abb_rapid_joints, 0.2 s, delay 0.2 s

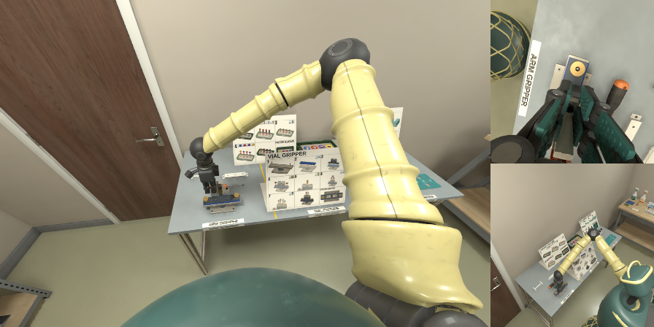R joints 117 20 52 113 -76 -55 -3, 630 18 151, 1 1 -100, 99 -11 1, 14. Torso joints 776. Camera 130 -21 750, 71 -18 -68, -24 -97 0
MoveAbsJ [116.7,19.9,51.5,113.5,-75.6,-54.9,-3.0], vmax, fine, tool0;
g_MoveTo 13.7;
Set_torso [776.2];

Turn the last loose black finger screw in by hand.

MoveAbsJ [116.0,18.4,52.2,112.3,-75.2,-55.2,-2.5], vmax, fine, tool0;
Set_torso [777.6];
